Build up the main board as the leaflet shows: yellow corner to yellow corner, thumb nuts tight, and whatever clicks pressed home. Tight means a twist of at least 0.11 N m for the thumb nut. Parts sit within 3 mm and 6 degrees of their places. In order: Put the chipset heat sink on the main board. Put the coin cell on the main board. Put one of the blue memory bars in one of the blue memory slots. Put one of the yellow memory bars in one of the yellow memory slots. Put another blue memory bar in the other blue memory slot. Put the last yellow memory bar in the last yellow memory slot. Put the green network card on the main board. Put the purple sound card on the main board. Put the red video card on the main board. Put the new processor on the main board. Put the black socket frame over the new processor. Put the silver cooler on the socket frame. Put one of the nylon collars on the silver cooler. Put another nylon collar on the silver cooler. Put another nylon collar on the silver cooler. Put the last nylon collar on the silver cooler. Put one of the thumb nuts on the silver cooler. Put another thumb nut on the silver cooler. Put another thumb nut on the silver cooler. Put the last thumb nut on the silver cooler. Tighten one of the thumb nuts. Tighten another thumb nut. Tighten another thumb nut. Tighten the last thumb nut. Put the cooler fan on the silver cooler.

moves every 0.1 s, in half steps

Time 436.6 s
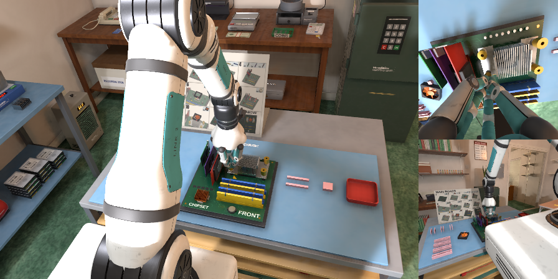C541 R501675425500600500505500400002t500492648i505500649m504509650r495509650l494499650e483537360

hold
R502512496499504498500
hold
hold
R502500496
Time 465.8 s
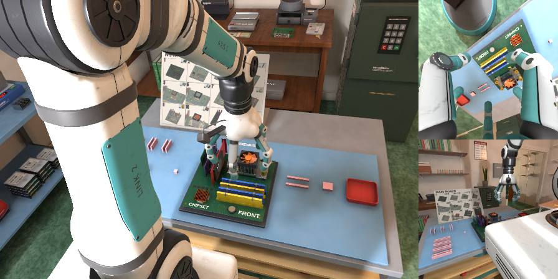C541 R508637391500600500529500596109t500437647i560480647m537551647r463550646l440480647e472518315

hold
hold
hold
hold
hold
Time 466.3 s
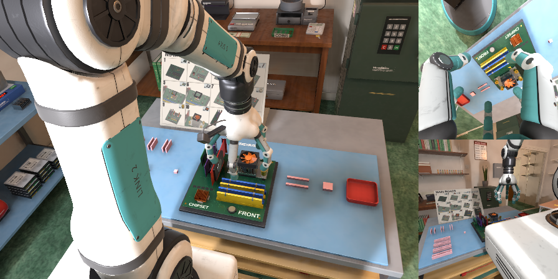C541 R508637391500600500529500596109t500437647i560480647m537551647r463550646l440480647e472518315

done
